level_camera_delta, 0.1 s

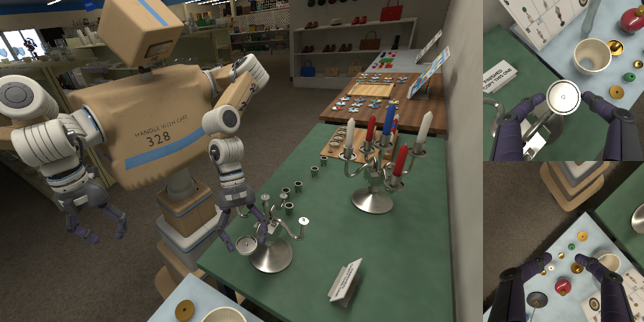R -348 375 350, 1 100 0, 99 -1 13, 36, tips 0 -27 146, 0 26 146. L -48 479 385, 10 86 -49, -98 1 -19, 61, tips 0 39 146, 0 -38 147. Base. Camera 637, -6 53 85, 99 12 0

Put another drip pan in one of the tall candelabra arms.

R500500500500500500500i500501500 L500500500500500500506t500503500i500497500 B500500500
